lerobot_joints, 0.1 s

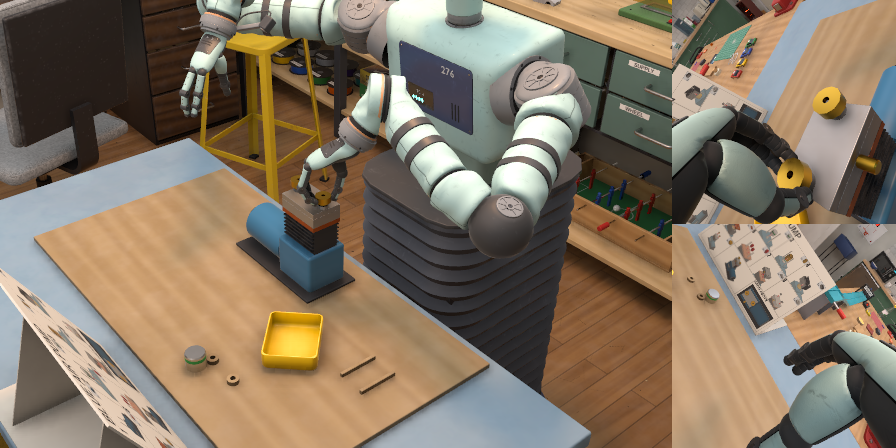R joints 65 71 -24 125 112 -109 78, 459 -209 1102, 0 0 -100, 94 34 0, 81, tips 13 -10 103, 18 89 104, 3 90 105. L joints 72 45 -49 134 93 -117 104, 400 42 1003, -1 0 -100, -89 46 0, 21, tips 13 -23 104, 18 -57 105, 4 -57 104. Torso joints 230. Base. Camera 1161 1010 1767, -53 -65 -55, -78 63 1
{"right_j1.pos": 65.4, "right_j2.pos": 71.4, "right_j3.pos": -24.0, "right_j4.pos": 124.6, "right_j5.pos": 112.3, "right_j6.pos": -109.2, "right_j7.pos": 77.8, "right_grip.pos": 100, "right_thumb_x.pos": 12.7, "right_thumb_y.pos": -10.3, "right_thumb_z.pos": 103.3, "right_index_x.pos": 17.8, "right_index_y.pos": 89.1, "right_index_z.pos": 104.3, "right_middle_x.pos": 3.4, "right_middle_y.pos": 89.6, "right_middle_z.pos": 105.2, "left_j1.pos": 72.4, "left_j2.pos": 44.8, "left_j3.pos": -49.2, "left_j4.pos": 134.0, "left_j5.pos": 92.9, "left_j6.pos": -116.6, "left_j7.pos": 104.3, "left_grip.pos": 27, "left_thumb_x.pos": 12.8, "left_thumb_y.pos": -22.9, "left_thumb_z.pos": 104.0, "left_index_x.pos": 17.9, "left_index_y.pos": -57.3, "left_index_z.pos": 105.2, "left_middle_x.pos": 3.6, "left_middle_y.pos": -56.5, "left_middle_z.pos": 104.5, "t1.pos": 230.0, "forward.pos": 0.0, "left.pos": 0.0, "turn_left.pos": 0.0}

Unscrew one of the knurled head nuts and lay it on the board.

{"right_j1.pos": 65.5, "right_j2.pos": 71.5, "right_j3.pos": -24.0, "right_j4.pos": 124.7, "right_j5.pos": 112.3, "right_j6.pos": -109.2, "right_j7.pos": 77.8, "right_grip.pos": 100, "right_thumb_x.pos": 12.6, "right_thumb_y.pos": -10.2, "right_thumb_z.pos": 103.3, "right_index_x.pos": 17.8, "right_index_y.pos": 89.0, "right_index_z.pos": 104.3, "right_middle_x.pos": 3.4, "right_middle_y.pos": 89.4, "right_middle_z.pos": 105.3, "left_j1.pos": 90.6, "left_j2.pos": 43.5, "left_j3.pos": -67.0, "left_j4.pos": 132.1, "left_j5.pos": 104.6, "left_j6.pos": -129.7, "left_j7.pos": 150.5, "left_grip.pos": 8, "left_thumb_x.pos": 13.8, "left_thumb_y.pos": -33.8, "left_thumb_z.pos": 101.1, "left_index_x.pos": 17.3, "left_index_y.pos": -48.2, "left_index_z.pos": 102.5, "left_middle_x.pos": 4.0, "left_middle_y.pos": -54.4, "left_middle_z.pos": 103.8, "t1.pos": 230.0, "forward.pos": 0.0, "left.pos": 0.0, "turn_left.pos": 0.0}
